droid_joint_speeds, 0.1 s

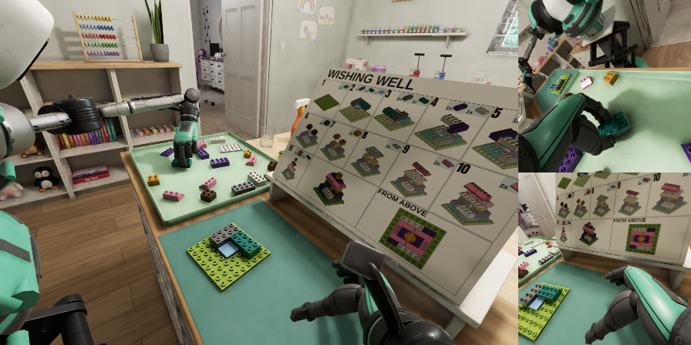R joints 91 108 -83 125 -51 32 -172, 462 -292 64, 0 70 -72, 100 0 0, 96, tips 15 -12 123, 21 106 124, 4 106 125, -13 107 122, -28 104 102. L joints 97 47 -72 59 111 -113 -118, 561 324 25, 0 0 -100, 71 70 0, 24, tips 15 -24 125, 24 -63 127, 6 -63 127, -10 -40 67, -22 -39 60. Torso joints 105. Camera 222 -382 393, 62 62 -48, 72 -70 4

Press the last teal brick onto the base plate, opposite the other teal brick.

[0.00, 0.00, 0.00, 0.00, 0.00, 0.00, 0.00, 0.00, 0.000, 0.000, 0.000, 0.000, 0.000, 0.000, 0.000, 0.000, 0.000, 0.000, 0.000, 0.000, 0.000, 0.000, 0.000, 0.00, 0.00, 0.00, 0.00, 0.00, 0.00, 0.00, 0.91, -0.001, -0.010, -0.006, 0.000, 0.000, 0.000, 0.000, 0.000, 0.000, 0.000, 0.000, 0.000, 0.000, 0.000, 0.000, 0.000]
